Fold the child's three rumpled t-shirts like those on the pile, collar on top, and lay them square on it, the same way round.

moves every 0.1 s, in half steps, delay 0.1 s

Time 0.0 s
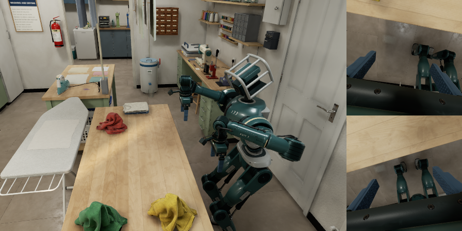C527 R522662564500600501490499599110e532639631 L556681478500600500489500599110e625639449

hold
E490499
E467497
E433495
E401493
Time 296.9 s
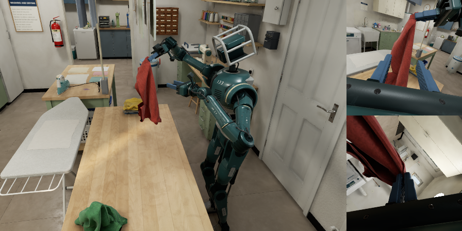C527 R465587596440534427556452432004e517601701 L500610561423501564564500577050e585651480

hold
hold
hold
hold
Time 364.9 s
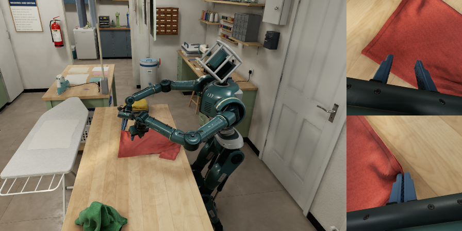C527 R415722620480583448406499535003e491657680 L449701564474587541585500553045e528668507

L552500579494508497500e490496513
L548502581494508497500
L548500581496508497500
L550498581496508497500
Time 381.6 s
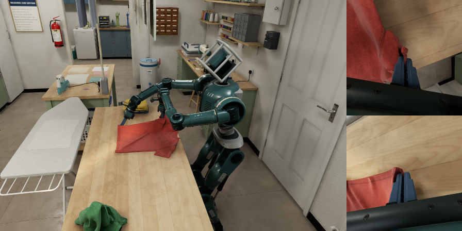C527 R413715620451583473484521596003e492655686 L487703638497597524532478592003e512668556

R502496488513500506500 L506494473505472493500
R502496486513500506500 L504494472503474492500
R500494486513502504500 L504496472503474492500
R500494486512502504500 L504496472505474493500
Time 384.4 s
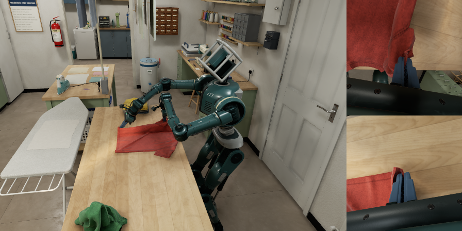C527 R414714613442581495483493598003e490652674 L490702623495594534479466592003e516675539

R503510492521500507500 L502520478511474492500
R503510492521500505500 L502518478511476492500
R503514492519500505500 L502524474511476492500
R501512492519500505500 L501526470513476492500
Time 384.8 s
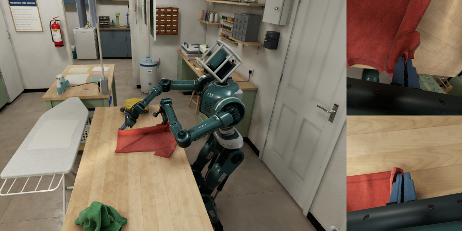C527 R415717611438578507484478596003e490651667 L490706619493591540461460583003e520682533

R501514492519500505500 L501528472513478492500
R501514492519500505500 L500528474513480492500
R501516494517500505500 L500530476511482492500
R499514494517500505500 L500530476511482492500
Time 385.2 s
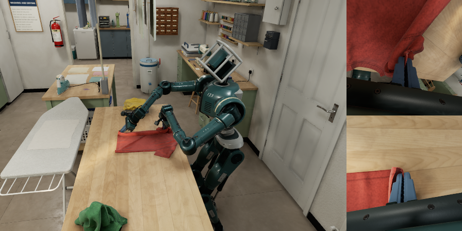C527 R415720610435574518485464592003e490653660 L491712613491587548446455572003e526688524

R501514494517500505500 L501534480511484494500e533520471
R501514496516500503500 L501536484509488493500
R500514498512500502500 L502532490507492495500
R500512498510500502500 L501526494505494497500
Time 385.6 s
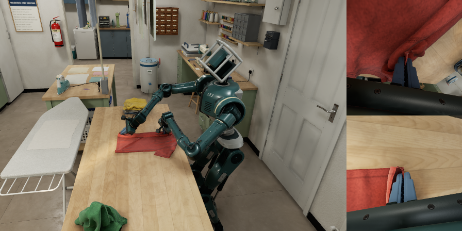C527 R415723609433570526486453587003e491656653 L491719609491584553437453562003e533693519

R500508498 L501518496502494498500
R500504498504498501500 L502512498502496498500
R500502500
hold
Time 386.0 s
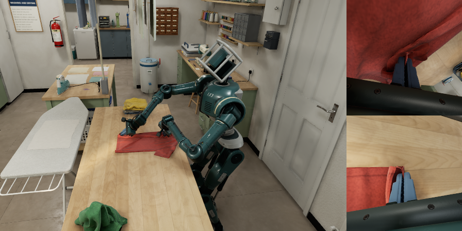C527 R415724609432568529486450585003e492657650 L491723608490583555435453559003e536696517

L500500500
R500502500
hold
R500500500498502500500 L500498502500502500500
R500498502496502499500 L501494504500506502500
R499494504492500499500 L501486506497510506500
R499490504488500496500 L500478510495514507500
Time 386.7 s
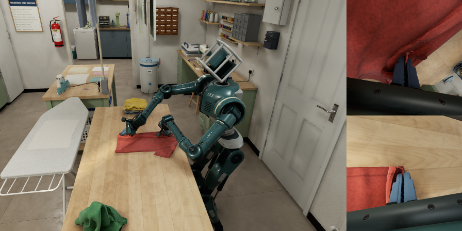C527 R415724609433568528486451586003e492657650 L491722608490583555436452561003e536695518

R499486504485500495500 L502472514494520511500
R497484504481500495500 L501470516492524513500
R497484506478500496500 L501468518492526515500
R497486506478502496500e496484536 L498472522492528515500
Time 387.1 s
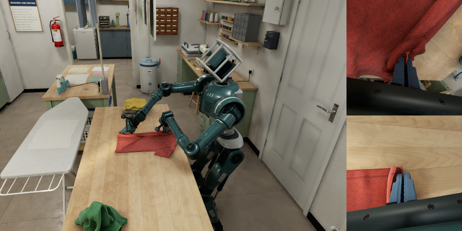C527 R415721609435573520485461591003e490655657 L491717611491585552449451571003e531692520

R499490508481502495500 L498478522493528515500e476478520
R498490510483500495500 L499482520494528513500
R498492512485500495500 L500480522495528515500
R498498512485500495500 L500482526495528515500
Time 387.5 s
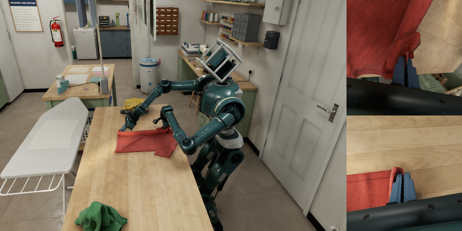C527 R415718611438578510484475596003e490651664 L491711615492587549470451582003e526687524

R496496512485500495500 L497482528495528515500
R498496512485500495500 L496484528496528513500
R498496512485500495500 L497486528496528513500
R496496513485500495500 L497488528495528515500
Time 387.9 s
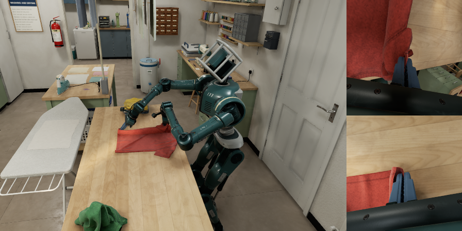C527 R415718613441580501484486598003e490651671 L490708621493588548494452588003e522683530

R495496515485500495500 L497490530495528515500
R498496514484500497500 L495492530495528515500
R498498514484500497500 L495494530496528513500
R496500513485500495500 L495498530496528513500
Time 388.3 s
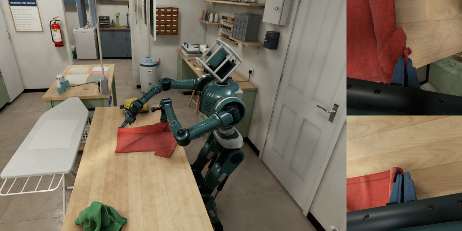C527 R414717616443582492483498599003e490652678 L489706627493589546517456588003e518680535

R496500512487500496500 L497500530497528516500
R496502512487500496500 L497502528497528516500
R498502514487500496500 L497504528498528514500
R497504516487500494500 L497506528498528514500
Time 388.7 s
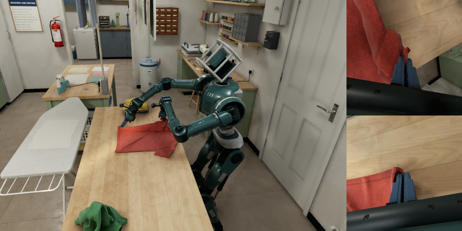C527 R413717618446582483483509598003e491653683 L488705634493589545539461583003e516678541

R498506514487500496500 L499508528498528514500
R498506514487500496500 L499510528499528516500
R498508514487498496500 L499512528499530516500
R495508515487498496500 L499516530498530514500
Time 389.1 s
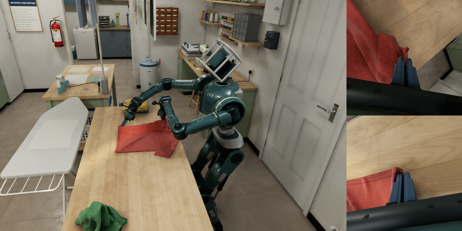C527 R413718622449582476484519597003e492656687 L488707640492589545559468574003e515677546

R498508514487500496500 L499514532498528514500
R498506514485500493500 L499514532498528514500
R498506514485500493500 L499516532498528514500
R498508514483500495500 L499518534500528514500
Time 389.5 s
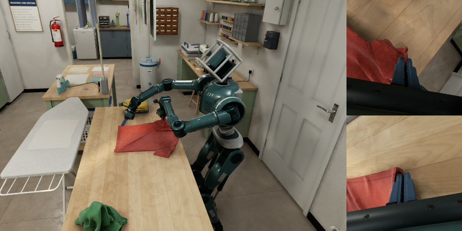C527 R412719624453582467484529594003e494659691 L487710646493589545577477559003e514676552

R498512512483498495500 L499522532499528516500
R494510513481498495500 L499524530499528516500
R494512511481500495500 L501530533500528514500
R496516512483500495500 L501534533500526514500e504502527
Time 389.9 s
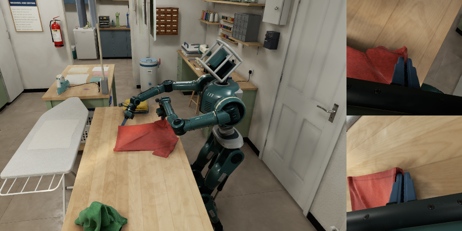C527 R412721627456579456485542590003e496663694 L487715653492589545590486542003e514676558

R498516510483500495500 L499534528500522512500
R498514510484500497500 L499532520500518510500
R499512506488500498500 L500526512499512506500
R499508504492500499500 L501516508
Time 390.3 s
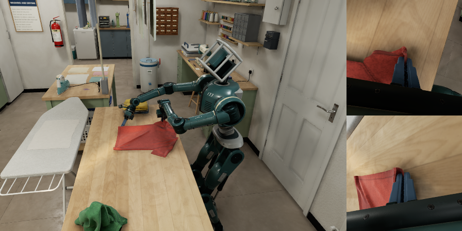C527 R411724629459574447486553584003e497668695 L487722659492588546596495527003e515678563

L501506504500502500500
hold
hold
hold
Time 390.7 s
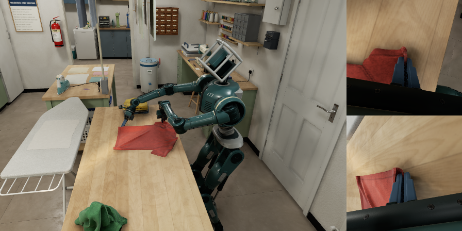C527 R411725630460572444487556582003e498670696 L487724660492588546597496524003e516678564

R500500500500500500522 L500500500500500500527
hold
hold
hold
hold
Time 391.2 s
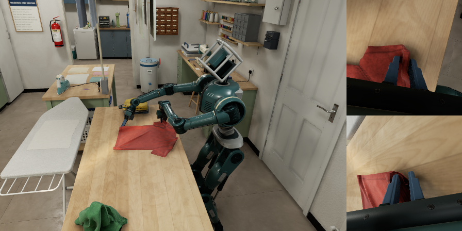C527 R411724629460572443486556581023e498670695 L487724660492588546597496524025e516678564

hold
hold
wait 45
R500506510502500500507 L498496502
R503500517 L496490501
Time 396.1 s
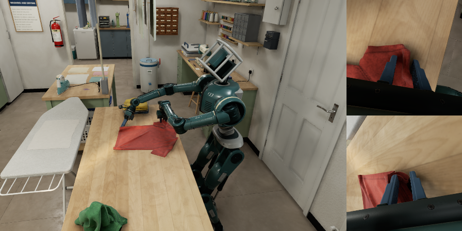C527 R411724629460572443486557581024e498670696 L487724660492588546597496524030e516678564

R508494528504502499500 L494478499
R514484529 L492468497500496498500
R516472527504500499500 L493458495501492496500
R516470525506498499500 L493458493499486494500
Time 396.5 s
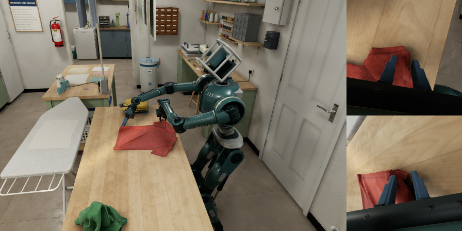C527 R413722633459572444487556582031e499668700 L485720660492588546597495525030e515676564

R511472518510498500500e503470519 L495464493500480490500
R508480511512498500500 L497472491498476488500
R505482507514498498500 L500478490498472486500
R505486507516498499500 L502480490498472486500
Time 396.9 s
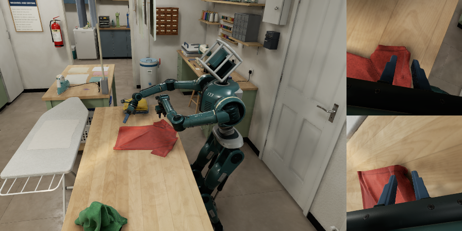C527 R415717637460576449486550585031e500663704 L484712658492589545592489538030e514673564

R504488503516498499500 L502484488498472486500
R504488503516498499500 L502486488498472486500
R501488504516498499500 L502490488498472488500e497492493
R501490504514498498500 L500490490498472488500
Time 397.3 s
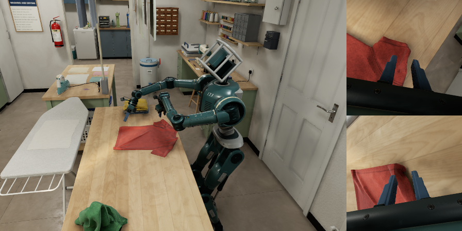C527 R416713639462583459485538591031e499658703 L485708656493591542578479559030e513671563

R502494502514500498500 L500492490498472486500
R500496502514500498500 L499492492500472486500
R500492502512500498500 L499492492500472488500
R500492502511502498500 L499494492498472488500
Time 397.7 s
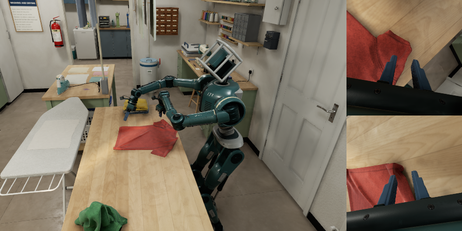C527 R416712639462586467485530594031e498655701 L485706654493591540564473572030e513671562

R500494498510502500500 L499496494498472488500
R498494498510502500500 L499496494500472488500
R501496496511502498500 L499496494500472488500
R501496494511502498500 L499494494498472488500
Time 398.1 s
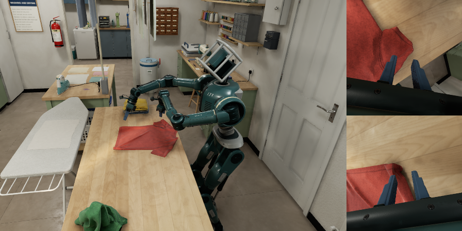C527 R416711639463589474486522596031e496653699 L485705652493592538545469584030e513671562

R501496492511502498500 L499494496498472489500
R501496494511502498500 L499496496500472490500
R503498492511502498500 L501498496500472488500
R504498490511502498500 L501500494498472488500e498496500
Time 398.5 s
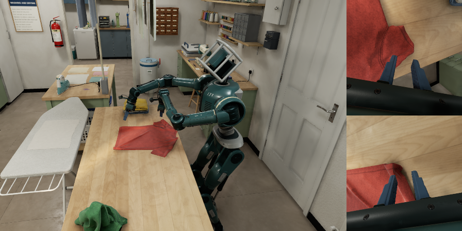C527 R417710638464591481488515598031e495651695 L485704651493593536524467591030e513671563

R502500490508502499500e493486483 L499498496498476489500
R501500494506502499500 L496498497499482494500
R501500496 L498498498501488496500
R501502496502500498500 L500502498501492496500
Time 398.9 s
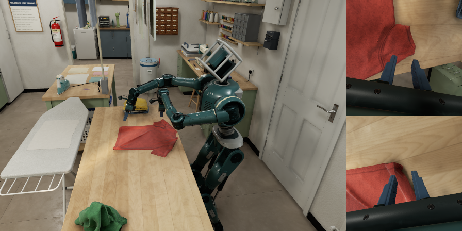C527 R417709636465593488489509599031e493649691 L484704650494594534504466594030e513670563

hold
hold
hold
L500500498
R501500494 L501500494 B500498500
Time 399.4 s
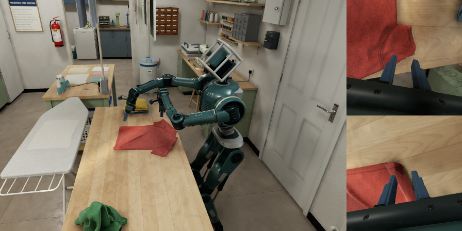C527 R417710636465593489489508599031e493649690 L484704650495594534501466594030e513670563

R502500488 L502500490 B500495500
R505500485 L504500487 B500492500
R505500483 L505500481 B500489501
R504500478 L504500476 B501488501
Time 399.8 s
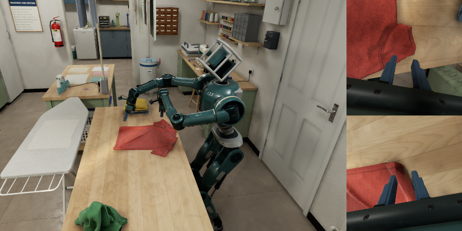C527 R417710636465593489490508599031e493649691 L485704650494594534501466594030e513671563

R504500474 L504500474 B501486501
R507500473500502500500 L505500472 B501485500
R507500471 L507500473 B500485500
R507500473 L507500473 B500485500
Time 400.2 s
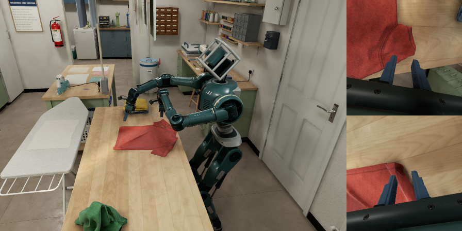C527 R417710636465593489490508599031e490649694 L484704650494594534501466594030e512672563

R507500473 L507502471 B500485501
R506500475 L507502473 B501486501
R504500476 L504500476 B501487501
R503500480 L503498480 B501489500
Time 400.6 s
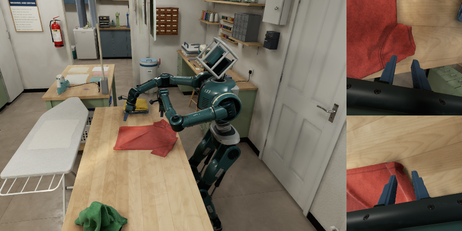C527 R417709636465593489490508599031e488649696 L485704650494594534501466594030e511674563

R503500482 L503500484 B500491500
R502500488 L504500488 B500494500
L501500492
hold
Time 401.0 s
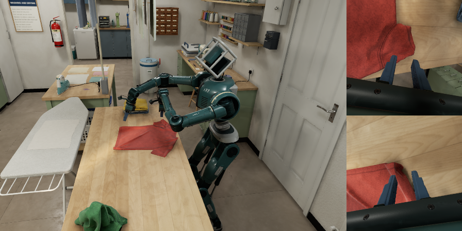C527 R417709636465593489490508599031e487649697 L484704650494594534501466594030e511674564

hold
hold
hold
R502502500 L498502502498500500503
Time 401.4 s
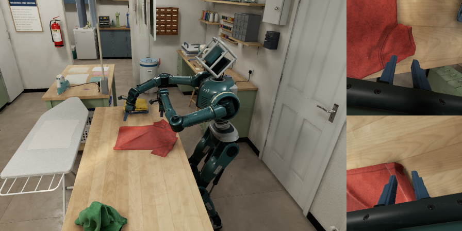C527 R417709636465593489490508599031e487649697 L484704650494594534501466594030e511674563

R506502499 L495506505496500499500
R511504496502500498500 L492512511492498499497
R513508496504500499500 L487520516486498498500
R515516494505500497500 L486528522482498497500
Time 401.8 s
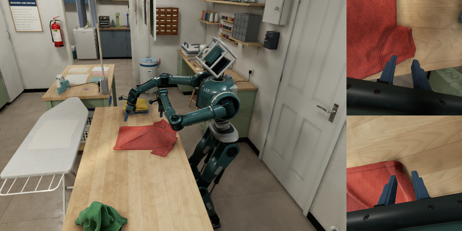C527 R419710635465593490490507599031e487649698 L483705651495595530499470595028e510674566

R517522497505500497500 L486536524478498496500
R515528496507500497500 L487542520474496496500
R513530496507500495500 L488544512474496496500
R509536495 L491546507480498497500
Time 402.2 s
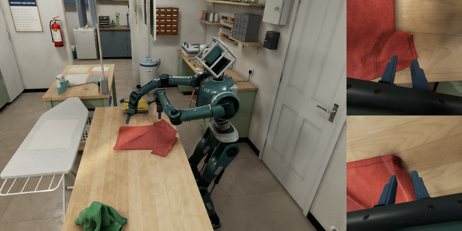C527 R422715635467594494490503599031e486651696 L480714656498599513497487599028e510671579

R504542499503500496500 L493548503486500498500
R502542500 L498544502490500498500
R500532500 L500534502494500499500
R500522500 L498522502496500501500
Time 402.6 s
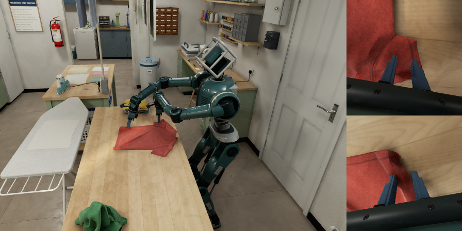C527 R423723634470595495490502599031e486655694 L479723656500600503496497600028e511672587

R500514498 L499514504
hold
L500502500
hold
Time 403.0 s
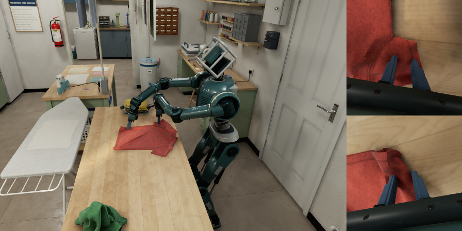C527 R423726634470595495490502599031e486657693 L479726657500600502496498600028e512673589

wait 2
R498502500 L500502500
R498504500 L500504500
R498506500 L500506500
R498504500 L500506500
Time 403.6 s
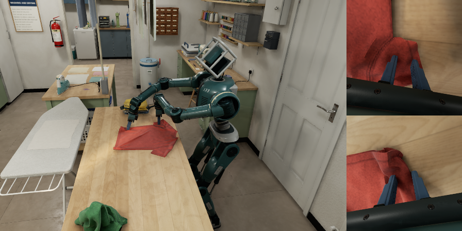C527 R423726634470595495490502599031e486657693 L479726657500600502496498600028e512673589

R498504500 L500506500
R498506500 L500506500
R498508500
hold
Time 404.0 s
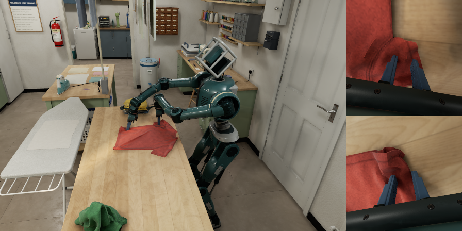C527 R422727634469595495490502599031e486657692 L479727657500600502496498600028e512673589

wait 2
R500508500500498498490 L500506500500500498490
R500508500500498498490 L500506500500500498490
R500508500500500500490 L500506500500500500490
R500506502500500500490 L498504500500500500491
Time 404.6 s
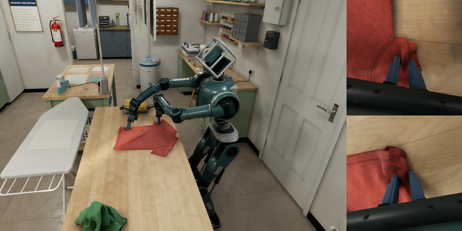C527 R422727634470595495489502599018e486658692 L479727657500600502496498600018e512673589

R500508502500500498491 L498506500498500500491
R500508502500500498494
R500508502 L500506500500500500495
hold
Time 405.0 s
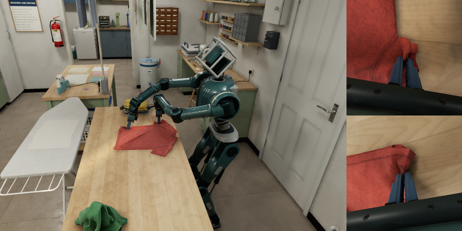C527 R422727634470595494489502599005e486658692 L479727657500600501496499600005e512673589

hold
L498506498
R500508502502500500490
hold
hold
